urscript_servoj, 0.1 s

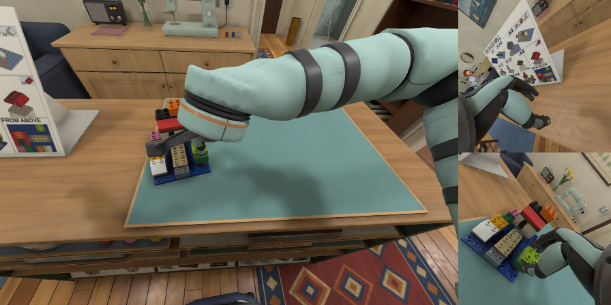R joints 123 49 -81 120 -139 96 -117, 498 6 70, 1 2 -100, 98 18 2, 25, tips 13 21 104, 19 58 105, 3 59 105. L joints 152 104 -104 136 129 -124 139, 436 322 151, 0 0 -100, -77 -64 0, 44, tips 12 -11 104, 18 -67 105, 3 -67 105. Torso joints 107. Base. Head -9 32. Camera 247 -12 349, 63 -13 -77, -14 -99 5
servoj([2.1546, 0.8540, -1.4143, 2.0880, -2.4251, 1.6727, -2.0367]) # right
rq_move(174) # right
set_thumb([0.013, 0.021, 0.104]) # right
set_index([0.019, 0.058, 0.105]) # right
set_middle([0.003, 0.059, 0.105]) # right
servoj([2.6556, 1.8118, -1.8081, 2.3768, 2.2598, -2.1667, 2.4233]) # left
rq_move(115) # left
set_thumb([0.012, -0.011, 0.104]) # left
set_index([0.018, -0.067, 0.105]) # left
set_middle([0.003, -0.067, 0.105]) # left
set_torso([0.107])
set_base([0.000, 0.000, 0.0000])
set_head([-0.1490, 0.5511])

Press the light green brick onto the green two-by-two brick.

servoj([2.1573, 0.8575, -1.4140, 2.0861, -2.4160, 1.6725, -2.0450]) # right
rq_move(217) # right
set_thumb([0.012, 0.021, 0.104]) # right
set_index([0.019, 0.057, 0.105]) # right
set_middle([0.003, 0.058, 0.105]) # right
servoj([2.6591, 1.8106, -1.8065, 2.3750, 2.2648, -2.1709, 2.4252]) # left
set_index([0.018, -0.068, 0.105]) # left
set_base([0.000, 0.000, -0.0002])
